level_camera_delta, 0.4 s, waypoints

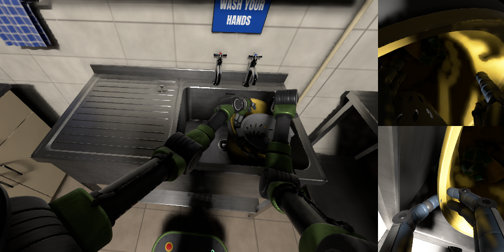R 463 635 616, 4 91 40, -90 21 -39, 8, tips 0 -8 145, 12 18 146, -12 16 146. L 317 679 611, 39 90 21, 69 -43 58, 120, tips 0 69 146, 12 -68 147, -12 -68 147. Camera 1513, 0 78 63, 100 0 0

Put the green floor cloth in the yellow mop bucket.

R500500500500500499492t500513494i500489497m500491497 L499497500500500500498t500496500i500504500m500504500
